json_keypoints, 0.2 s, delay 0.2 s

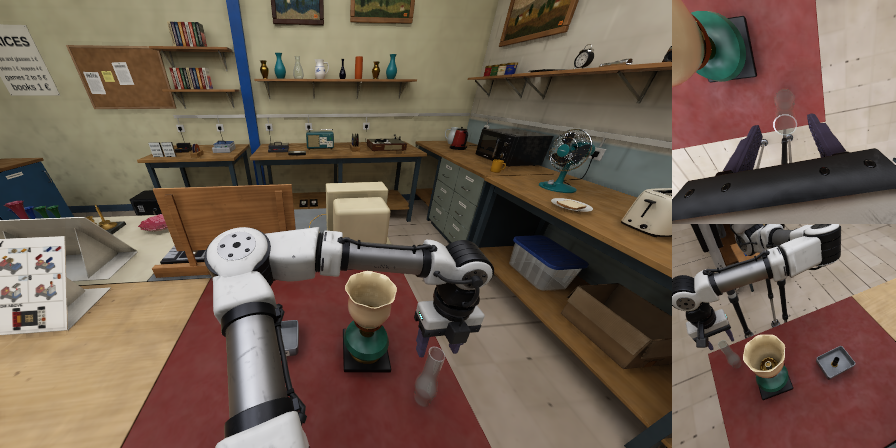R 553 -260 1018, 0 0 -100, 0 -100 0, 64. Base. Camera 260 -10 1497, 87 -10 -49, -11 -99 0
{"arm": {"points": [553.0, -260.2, 1137.9, 553.1, -218.2, 1018.0, 553.0, -302.0, 1017.9]}, "base": [0.0, 0.0, 0.000]}

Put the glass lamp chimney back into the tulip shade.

{"arm": {"points": [553.0, -260.9, 1101.3, 553.2, -223.9, 981.3, 553.1, -297.7, 981.3]}}
